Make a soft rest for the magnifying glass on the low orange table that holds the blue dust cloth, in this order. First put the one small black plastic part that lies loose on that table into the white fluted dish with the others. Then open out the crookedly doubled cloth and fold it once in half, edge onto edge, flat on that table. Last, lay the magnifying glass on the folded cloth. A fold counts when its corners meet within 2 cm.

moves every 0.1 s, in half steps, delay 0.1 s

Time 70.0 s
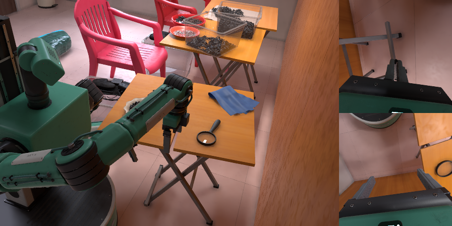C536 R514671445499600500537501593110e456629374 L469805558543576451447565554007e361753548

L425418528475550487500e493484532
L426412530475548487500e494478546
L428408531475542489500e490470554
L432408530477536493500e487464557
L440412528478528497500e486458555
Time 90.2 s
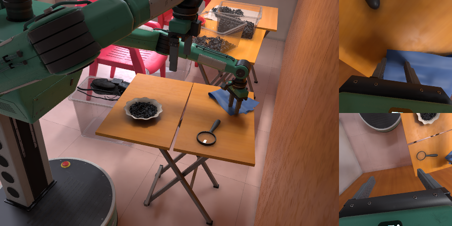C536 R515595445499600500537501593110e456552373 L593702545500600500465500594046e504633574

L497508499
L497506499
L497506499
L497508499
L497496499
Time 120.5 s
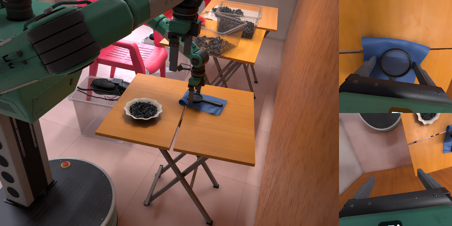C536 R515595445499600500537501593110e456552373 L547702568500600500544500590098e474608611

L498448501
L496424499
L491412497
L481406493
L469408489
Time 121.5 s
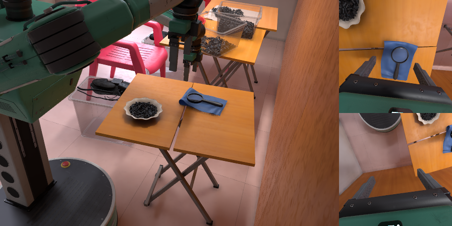C536 R514595445499600500537501593110e456552373 L536667565501600500544499590098e460600618

hold
hold
L498498501
hold
hold
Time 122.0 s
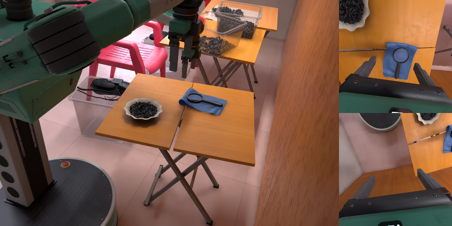C536 R515595445499600500537501593110e456552373 L535665564500600500544500590098e460600618

hold
hold
hold
hold
hold
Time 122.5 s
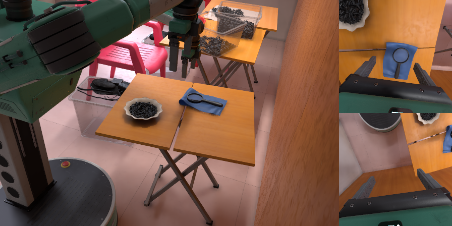C536 R515595445500600500537501593110e456552373 L535665564500600500544500590098e460600618

done
